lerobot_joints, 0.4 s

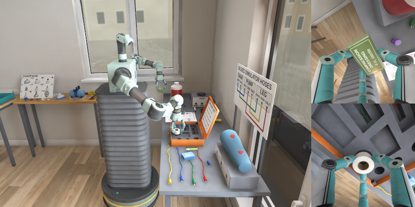R joints 57 41 -79 110 -150 107 -77, 427 -189 77, 0 0 -100, 35 -94 0, 46, tips 0 -30 147, 27 16 147, -26 16 146. L joints 78 97 -90 124 -124 96 3, 284 487 205, 0 0 -100, 100 9 0, 66, tips 0 47 147, 32 -20 146, -32 -21 146. Torso joints 445. Base. Camera 360 -1591 828, -6 93 -35, 100 5 -3
{"right_j1.pos": 57.4, "right_j2.pos": 41.1, "right_j3.pos": -78.8, "right_j4.pos": 110.1, "right_j5.pos": -150.4, "right_j6.pos": 106.8, "right_j7.pos": -77.3, "right_grip.pos": 32, "right_thumb_x.pos": 0.0, "right_thumb_y.pos": -30.4, "right_thumb_z.pos": 146.6, "right_index_x.pos": 27.1, "right_index_y.pos": 15.8, "right_index_z.pos": 146.5, "right_middle_x.pos": -26.3, "right_middle_y.pos": 15.7, "right_middle_z.pos": 146.3, "left_j1.pos": 78.4, "left_j2.pos": 97.2, "left_j3.pos": -89.6, "left_j4.pos": 123.7, "left_j5.pos": -124.1, "left_j6.pos": 96.0, "left_j7.pos": 3.0, "left_grip.pos": 47, "left_thumb_x.pos": 0.0, "left_thumb_y.pos": 47.0, "left_thumb_z.pos": 146.8, "left_index_x.pos": 32.4, "left_index_y.pos": -19.8, "left_index_z.pos": 146.2, "left_middle_x.pos": -32.4, "left_middle_y.pos": -20.7, "left_middle_z.pos": 145.8, "t1.pos": 445.4, "forward.pos": 0.0, "left.pos": 0.0, "turn_left.pos": 0.0}

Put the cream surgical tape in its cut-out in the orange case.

{"right_j1.pos": 56.7, "right_j2.pos": 40.9, "right_j3.pos": -79.6, "right_j4.pos": 109.0, "right_j5.pos": -150.4, "right_j6.pos": 104.8, "right_j7.pos": -76.7, "right_grip.pos": 22, "right_thumb_x.pos": 0.0, "right_thumb_y.pos": -23.9, "right_thumb_z.pos": 144.7, "right_index_x.pos": 18.3, "right_index_y.pos": 10.6, "right_index_z.pos": 144.0, "right_middle_x.pos": -16.3, "right_middle_y.pos": 12.7, "right_middle_z.pos": 143.3, "left_j1.pos": 78.5, "left_j2.pos": 97.2, "left_j3.pos": -89.5, "left_j4.pos": 123.8, "left_j5.pos": -124.1, "left_j6.pos": 96.1, "left_j7.pos": 3.0, "left_grip.pos": 36, "left_thumb_x.pos": 0.0, "left_thumb_y.pos": 36.4, "left_thumb_z.pos": 145.7, "left_index_x.pos": 32.3, "left_index_y.pos": -13.9, "left_index_z.pos": 145.5, "left_middle_x.pos": -30.6, "left_middle_y.pos": -13.0, "left_middle_z.pos": 144.8, "t1.pos": 445.3, "forward.pos": 0.0, "left.pos": -0.1, "turn_left.pos": 0.0}
